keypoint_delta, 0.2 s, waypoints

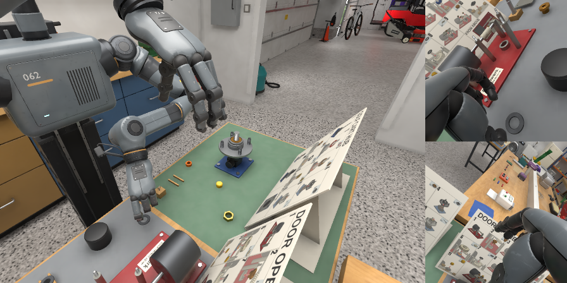R -40 149 319, 0 100 0, 78 0 -63, 96, tips 17 -13 122, 29 106 123, 6 107 125, -18 107 121. L -198 503 391, 1 100 -2, -40 2 91, 27, tips 17 -17 108, 27 -76 109, 6 -44 75, -13 -40 67. Camera 554, 0 57 82, 100 0 0

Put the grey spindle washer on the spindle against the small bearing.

R501500500 L499536499499501503503500495t500500500i500499501m500500500r500500499
